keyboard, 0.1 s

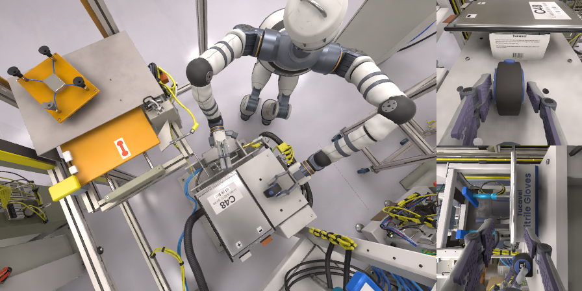R 68 819 157, 21 0 -98, 0 100 0, 45. L 292 863 66, -71 52 -48, -56 0 83, 54. Camera 899, 4 96 29, 100 -5 0

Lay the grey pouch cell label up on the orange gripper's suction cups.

R> a3 f2 s17 L> d8 r6 w7
